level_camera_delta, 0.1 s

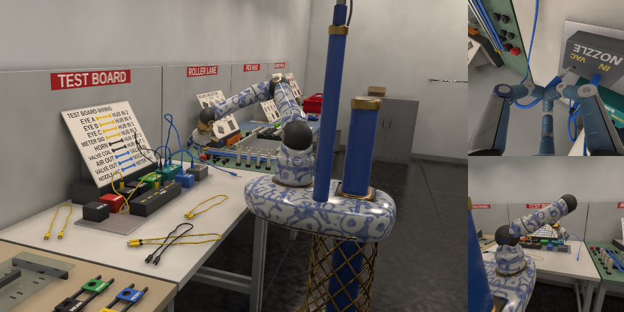R -147 456 1895, -20 72 66, -72 35 -60, 1, tips 0 -9 133, 5 3 128, -7 8 134. Base. Camera 597, 1 25 97, 100 -5 0

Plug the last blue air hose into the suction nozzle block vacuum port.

R495507499502500501499t500512491i491495493m516487484 B500500500
